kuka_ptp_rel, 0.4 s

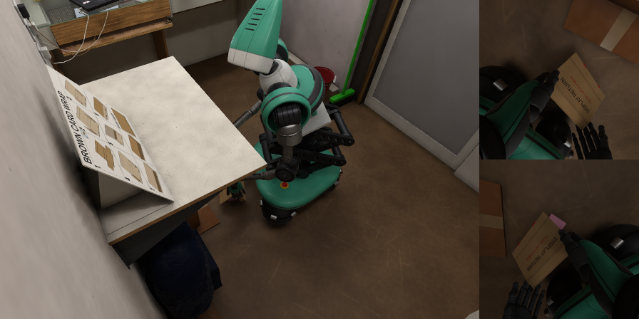R joints 20 12 -25 77 36 -65 103, 360 -39 218, -9 87 -48, -16 -49 -86, 30, tips 56 104 74, 27 143 97, 4 153 102, -18 145 98, -40 123 85. L joints 21 12 -26 76 36 -65 103, 363 40 215, -9 -87 -48, 16 -49 86, 31, tips 55 -104 74, 26 -143 96, 5 -156 99, -18 -144 98, -40 -123 85. Torso joints 5. Base. Camera 445 1115 1694, -7 -64 -77, -99 12 -1

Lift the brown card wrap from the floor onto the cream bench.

R: PTP_REL {A1 -2.36, A2 1.40, A3 0.22, A4 6.18, A5 -1.03, A6 -1.54, A7 1.84}
R: GRIP(14.8)
L: PTP_REL {A1 -2.63, A2 1.36, A3 0.24, A4 6.52, A5 -1.47, A6 -1.59, A7 2.60}
L: GRIP(16.0)
L: SET_middle({middle_x -1.3, middle_y 1.1, middle_z 1.2})
